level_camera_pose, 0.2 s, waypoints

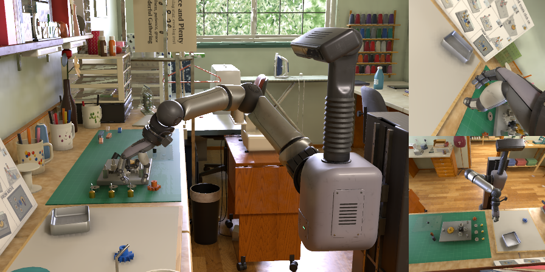R -187 405 1191, 0 100 0, -100 0 1, 32, tips 12 17 104, 20 62 105, 5 61 105, -8 34 55. Base. Camera 496, 0 23 97, 100 0 0
R453601548500600500400500501032t500500500i500500500m500500500r500500500 B500500500

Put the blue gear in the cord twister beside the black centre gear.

Ri500501500 B500560500
